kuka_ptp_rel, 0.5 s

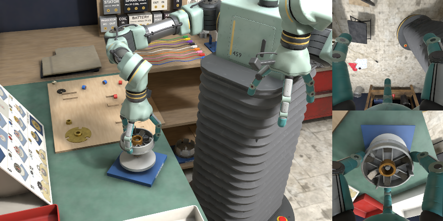R joints 81 24 -79 90 -140 121 119, 534 -99 897, 0 0 -100, 10 99 0, 95, tips 0 -56 147, 47 28 147, -48 28 147. L joints 128 53 -98 111 -107 128 -76, 401 273 1133, 0 0 -100, 0 -100 0, 142, tips 0 82 147, 71 -41 147, -71 -41 147. Torso joints 327. Base. Camera 1159 589 1601, -62 -57 -54, -68 73 2

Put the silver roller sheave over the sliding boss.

R: PTP_REL {A1 -0.85, A2 0.07, A3 -0.08, A4 0.07, A5 -0.37, A6 -0.68, A7 0.30}
R: GRIP(79.8)
